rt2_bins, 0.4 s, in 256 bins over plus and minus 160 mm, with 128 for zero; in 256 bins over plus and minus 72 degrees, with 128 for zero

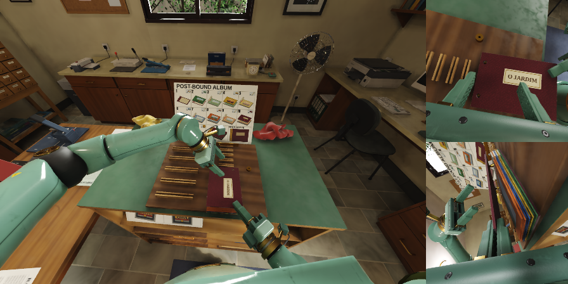R 295 -112 71, 88 46 -10, -13 3 -99, 3. L 435 -78 122, -13 -55 -82, -98 20 2, 70. Base. Head -7 46. Camera 124 -10 570, 69 -8 -72, -12 -99 0

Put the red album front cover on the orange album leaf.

0 128 128 123 128 128 128 255 128 128 128 128 128 128 93 128 128 128 128 128
